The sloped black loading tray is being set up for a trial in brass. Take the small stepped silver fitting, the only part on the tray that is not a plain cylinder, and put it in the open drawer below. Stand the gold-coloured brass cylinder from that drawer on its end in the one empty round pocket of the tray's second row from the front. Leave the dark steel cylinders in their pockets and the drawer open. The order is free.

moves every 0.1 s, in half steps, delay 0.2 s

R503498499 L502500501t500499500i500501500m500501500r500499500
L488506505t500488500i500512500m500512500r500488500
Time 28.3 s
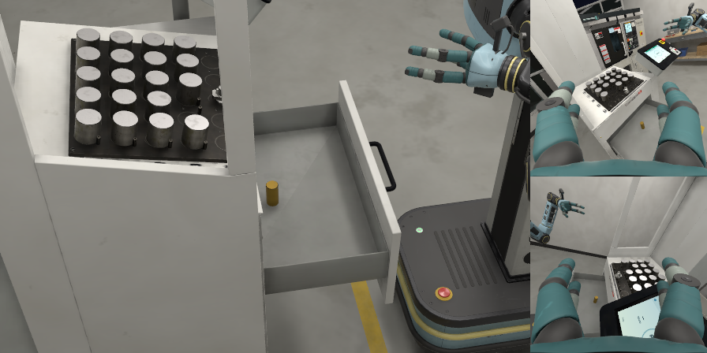C544 R504713711489507401406467508112t519434631i519566631m481566631r481434631e571754755 L568717554417507555555530578112t519566631i519434631m481434631r481566631e632785542

L469516513502498496500i500512500m500512500r500488500
L441532524505496494500t500489500i500511500m500511500r500489500
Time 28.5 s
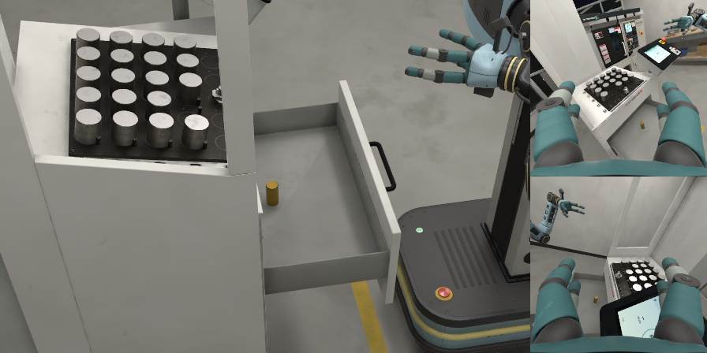C544 R504713711489507401406468508112t519434631i519566631m481566631r481434631e571754755 L568717554417507555555530578112t519565631i519435631m481435631r481565631e632785542

R502500501 L416544534507492490500t500489500i500511500m500511500r500489500
L398554542512490486500t500489500i500511500m500511500r500489500
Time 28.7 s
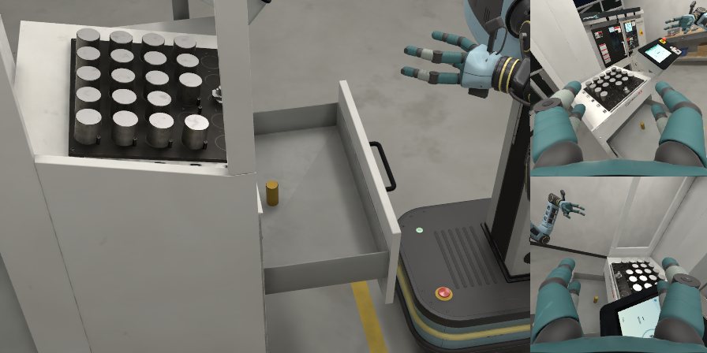C544 R504713711489507401406468508112t519434631i519566631m481566631r481434631e571754755 L565719555417508555555529579095t519555631i519444631m481444631r481556631e632785542

L390558549512486481500t500489500i500511500m500511500r500489500
L390560554514484478500t500489500i500511500m500511500r500489500
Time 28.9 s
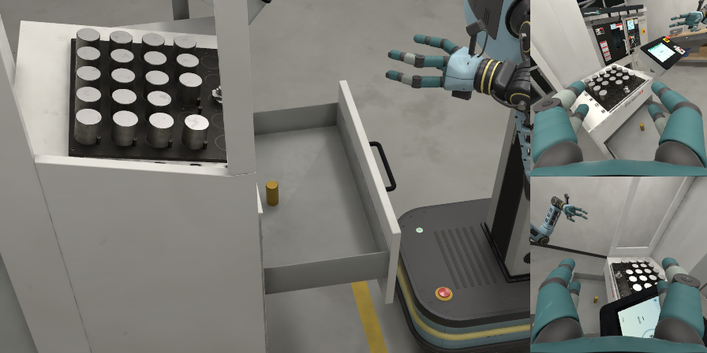C544 R504713711489508401406468508112t519434631i519566631m481566631r481434631e571754755 L557723558416509554554525580083t519549631i519449631m481449631r481551631e632786544

L390560558514482473500t500489500i500511500m500511500r500489500
L391560561514480469500t500491500i500511500m500511500r500489500
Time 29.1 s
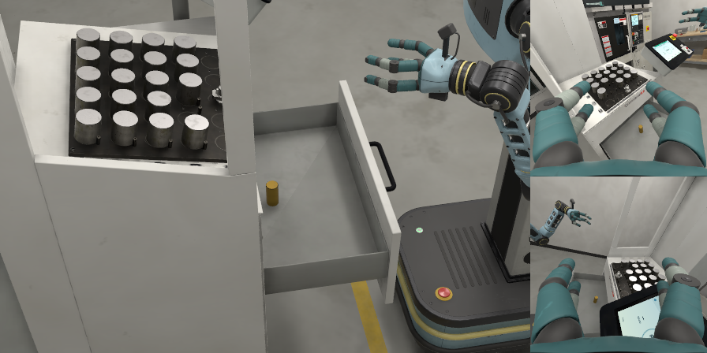C544 R504713711489508401406468508112t519434631i519566631m481566631r481434631e571754755 L547728562415512551552519583070t519542631i519456631m481456631r481544631e632787544

L391560564511478465500i500504500m500504500r500495500e450458466
L397556567508476462500i500505500m500505500r500495500e429450468
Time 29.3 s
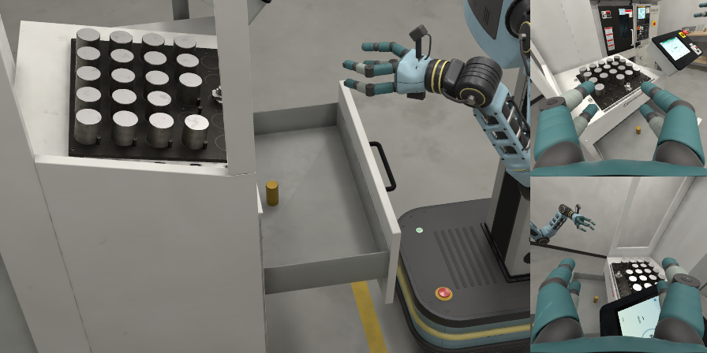C544 R504713711489507401406468508112t519434631i519566631m481566631r481434631e571754755 L538733567414517547549511586057t519535631i519462632m481462632r481538632e631785543

L401554567505476460500t500496499i500506499m500506499r500495499e407450480
L408548566500474460500t500491498i500514497m500514497r500486497e389452498
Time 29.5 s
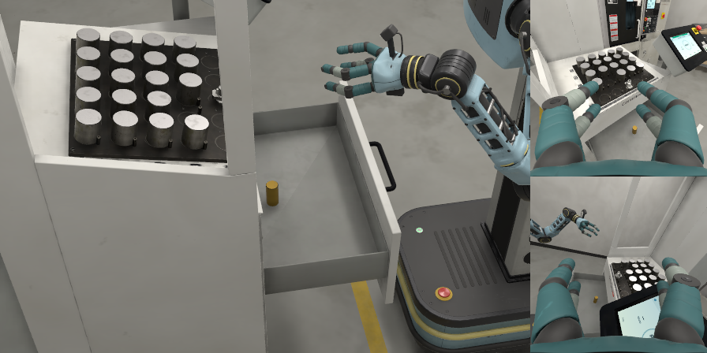C544 R504713711489507401406468508112t519434631i519566631m481566631r481434631e571754755 L528738572413525543545503589050t519532631i519466632m481466632r481534632e628782539

L414546564496474460500t500500499i500501500m500501500r500499500
L419542567494474459500t500503500
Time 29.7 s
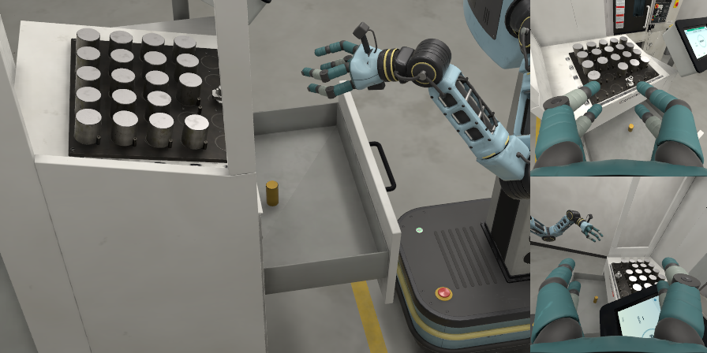C544 R504713711489508401406468508112t519434631i519566631m481566631r481434631e571754755 L519743578414535537539497592045t519530631i519469631m481469631r481531631e620778537

L422538566491474460500t500505501
L424536569490474461500t500502501
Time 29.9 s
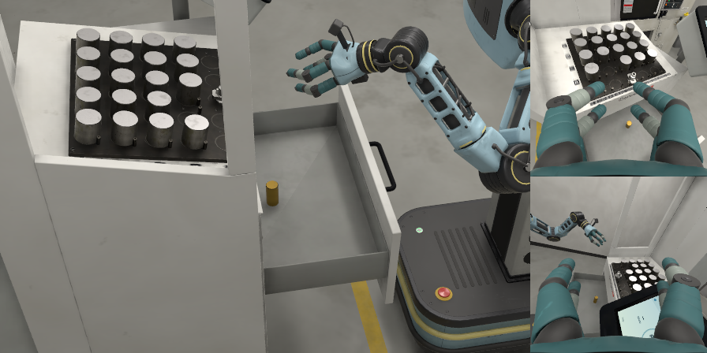C544 R504713711489508401406468508112t519434631i519566631m481566631r481434631e571754755 L512748583416546531531494595039t519528630i519473630m481473630r481527630e610774538

L427536573488472462500i500499500m500499500r500501500
L427538577486472461500
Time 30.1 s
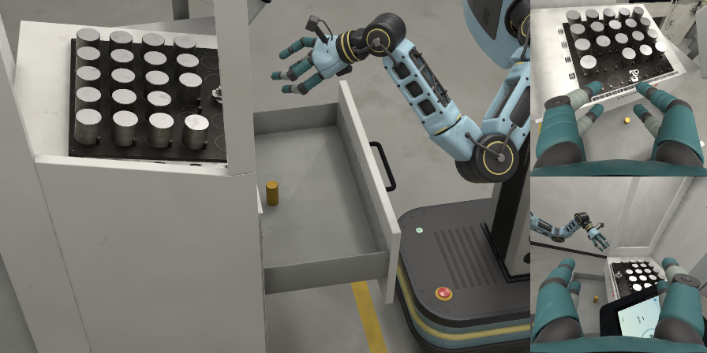C544 R504713711489508401406468508112t519434631i519566631m481566631r481434631e571754755 L505751589421556523523493597045t519531631i519470631m481470631r481530631e599771543

L424540583485472463500
L429538583485476468500
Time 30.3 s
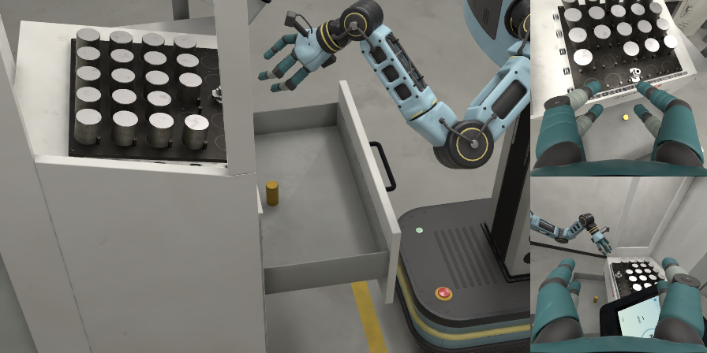C544 R504713711489507401406468508112t519434631i519566631m481566631r481434631e571754755 L498755595426566515515494599046t519531631i519469631m481469631r481531631e589768549

L435534579489478474500
L448528568491484482500
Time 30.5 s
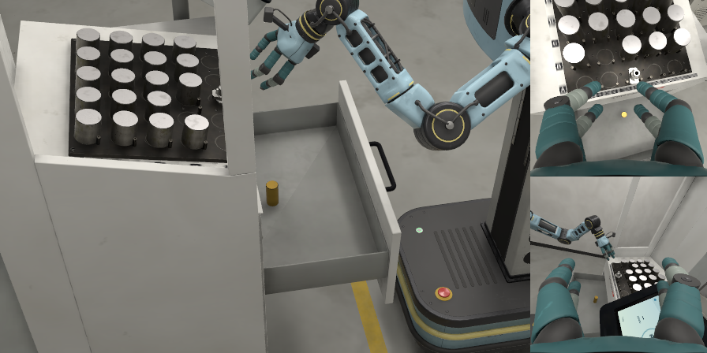C544 R504713711489507401406468508112t519434631i519566631m481566631r481434631e571754755 L492759602433574507507497600046t519531631i519469631m481469631r481531631e580764558

L462522553495488488500
L477514533496494494500
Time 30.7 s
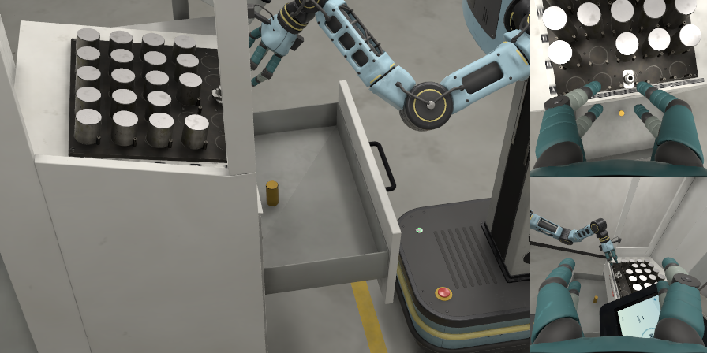C544 R504713711489507401406468508112t519434631i519566631m481566631r481434631e571754755 L486762608439579500501500600046t519531631i519469631m481469631r481531631e574759567

L489506517
L497500505500498500500
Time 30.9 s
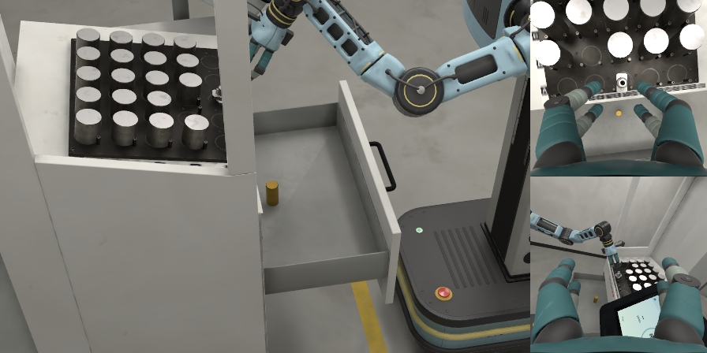C544 R504713711489507401406468508112t519434631i519566631m481566631r481434631e571754755 L483764612442581498498502600046t519531631i519469631m481469631r481531631e570756574

hold
hold
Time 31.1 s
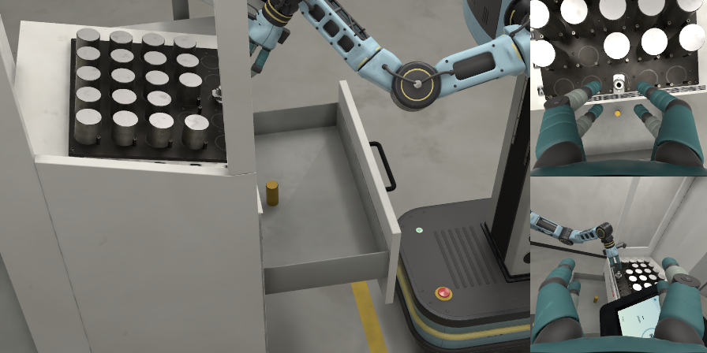C544 R504713711489507401406468508112t519434631i519566631m481566631r481434631e571754755 L482765614443582496497503600046t519531631i519469631m481469631r481531631e569755577

hold
hold
hold
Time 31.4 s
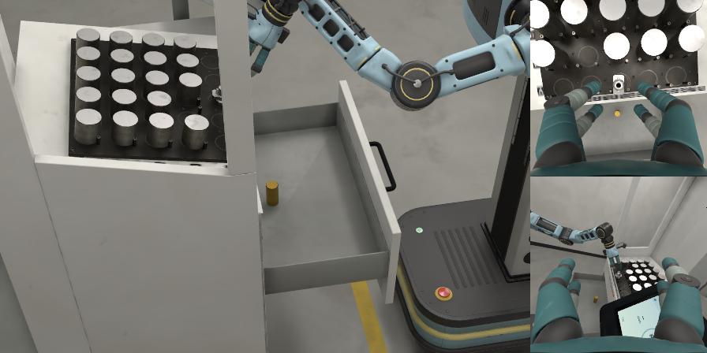C544 R504713711489507401406468508112t519434631i519566631m481566631r481434631e571754755 L481765614443582496496502600046t519531631i519469631m481469631r481531631e569755578

L506498496
hold
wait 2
